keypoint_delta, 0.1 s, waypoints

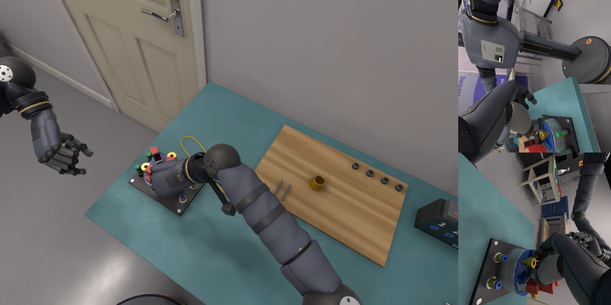R -143 609 279, -28 82 50, -87 0 -49, 8, tips 17 30 124, 15 63 126, 6 44 70, -10 40 62, -21 39 56. L -338 549 300, 57 82 -2, 3 0 100, 19, tips 15 -23 125, 15 -70 126, 6 -44 75, -10 -40 66, -21 -39 60. Camera 703, 2 86 52, 100 -2 0

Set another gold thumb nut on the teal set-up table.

R504497502483499491499499497t500522492i504475490m500500499r500500499l501501499 L500500500501501504500501495t500500499i500499500m500500500r500500498l500499499
